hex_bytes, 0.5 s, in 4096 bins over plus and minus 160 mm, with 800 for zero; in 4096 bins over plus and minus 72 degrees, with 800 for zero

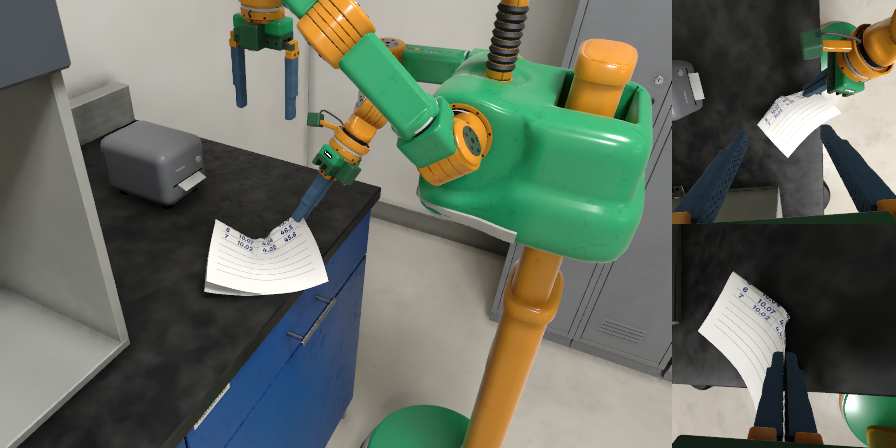R -41 534 801, -52 83 -19, 52 48 71, 2. L -99 332 810, 0 100 1, 90 1 -44, 80. Camera 610, 2 57 82, 100 -4 0

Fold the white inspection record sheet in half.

7F67FA7F7800800800FFE800800800800800800000
